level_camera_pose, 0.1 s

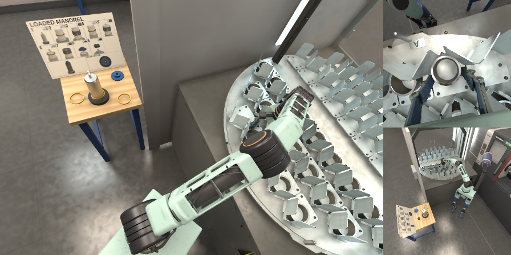R 418 812 413, -14 99 -6, -40 -1 92, 81. Base. Camera 1032, 12 88 47, 99 -14 0
R605703353486599494460499592081 B500500500

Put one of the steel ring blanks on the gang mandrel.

R604703353486599494460499592079
